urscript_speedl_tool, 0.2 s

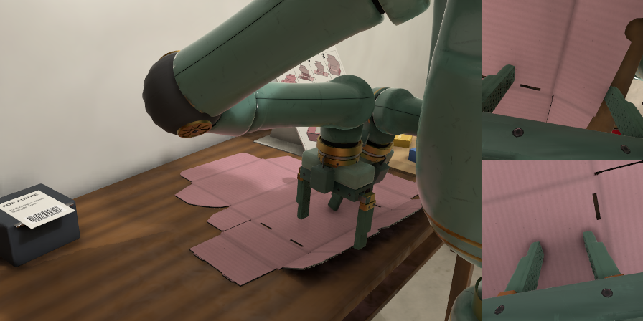R 201 446 884, -23 94 27, 76 0 65, 50. L 147 420 735, -3 100 2, 66 3 -75, 110. Base. Camera 463, 0 38 92, 100 0 0

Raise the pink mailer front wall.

speedl(in_tool([0.000, 0.000, 0.000, 0.00, 0.00, 0.00]), a=5) # right
rq_move(139) # right
speedl(in_tool([-0.003, -0.021, -0.028, 0.00, 0.00, 0.00]), a=5) # left
rq_move(0) # left
set_base([0.000, 0.000, 0.00])
